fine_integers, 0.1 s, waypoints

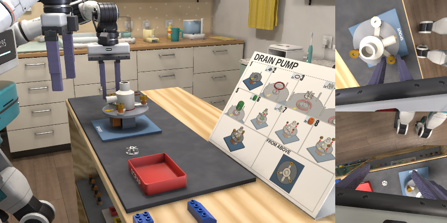R 384 -215 218, 0 0 -100, 0 100 0, 128. L 474 -1 115, 0 0 -100, -99 -15 0, 31. Camera 613 -1081 416, 4 95 -32, 100 -4 0
38406,-21523,21783,2,31416,7,12800,47424,-94,11480,-23830,20439,28,3109

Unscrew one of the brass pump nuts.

38408,-21525,21788,2,31416,5,12800,47411,-92,11483,-14217,27991,-8,3109
